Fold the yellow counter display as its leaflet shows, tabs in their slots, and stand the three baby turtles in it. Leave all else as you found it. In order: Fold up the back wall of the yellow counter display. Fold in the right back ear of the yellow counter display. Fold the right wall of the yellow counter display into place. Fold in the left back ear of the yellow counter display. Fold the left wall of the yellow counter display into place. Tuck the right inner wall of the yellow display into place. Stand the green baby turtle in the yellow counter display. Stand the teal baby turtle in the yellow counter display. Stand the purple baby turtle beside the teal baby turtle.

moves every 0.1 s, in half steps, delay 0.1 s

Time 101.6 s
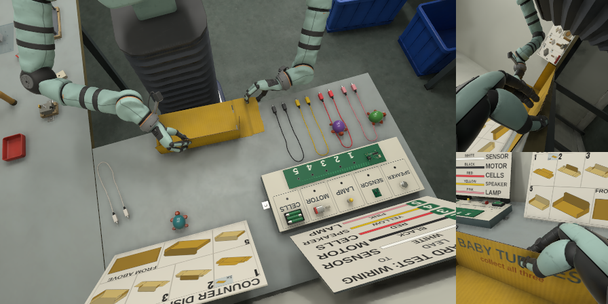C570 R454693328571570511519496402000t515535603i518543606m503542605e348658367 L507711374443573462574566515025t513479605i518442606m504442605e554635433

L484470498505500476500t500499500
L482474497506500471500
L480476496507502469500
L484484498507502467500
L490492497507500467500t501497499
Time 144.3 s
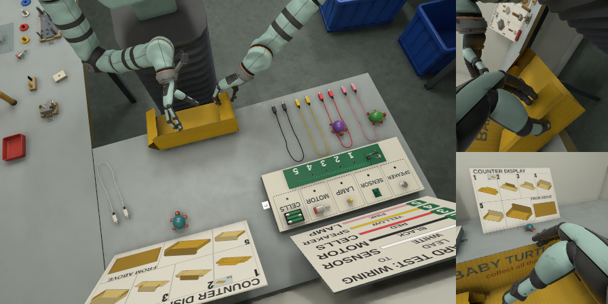C570 R456680345563567461455491411081t513490603i518589604m503589605e373681402 L485701370490595471596517522035t513485605i518436606m503437605e554612415

R501484459500464500500
R499490458500466500500 Li499502499
R498492462499466502500
R500498471499464502500e450456429
R498502477500464500500e450450434 Li499502500
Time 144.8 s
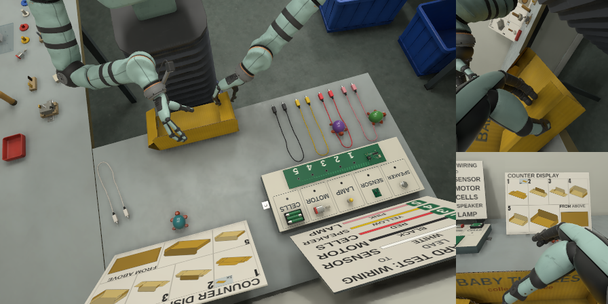C570 R457677336571568481484490402081t513490603i518589604m504590605e361673383 L485701370490595471596517522035t513485605i518436605m503437605e554612415

R498502477502466501500e455446439
R498502477501464502500
R498502477499464502500
R499500481500472500500 Li500502500
hold
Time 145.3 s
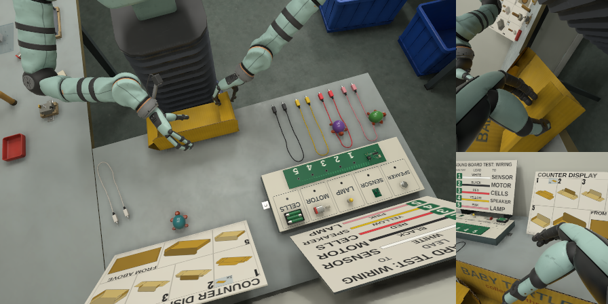C570 R458677330572569507520489403081t513490603i518589604m504590605e350658366 L484701370490595471596517522035t513485605i517437605m503437605e554612415

R497500497
hold
hold
R497516512492500500500t500504501i500495501m500495500 Li500502500
R494532521485500500500t500510501i500490501m500489500
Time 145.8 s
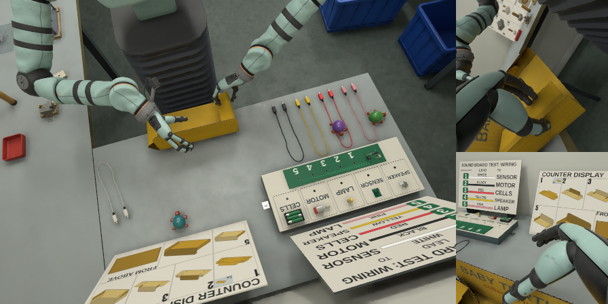C570 R457678329572569509523489403081t513490603i518589604m504590605e348655364 L484701370490595471596517522035t513485605i518437605m503437605e554612415

R494536519486500498500t500512501i500488501m500488500
R496534515488500499500t500513500i500488500m500488500
R497530510t500511500i500489500m500488500
R499524504t500511500i500489500m500488500
R499514502t500504500i500498500m500499500
